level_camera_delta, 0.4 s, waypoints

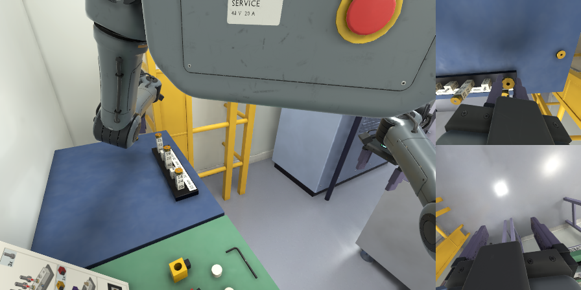R 498 390 517, 0 100 0, 27 0 -96, 94. L -307 397 811, 0 100 0, -21 0 98, 26. Base. Camera 538, 2 50 87, 100 -3 0

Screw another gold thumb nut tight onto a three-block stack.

R500500500 L570505466500467500474 B500500500
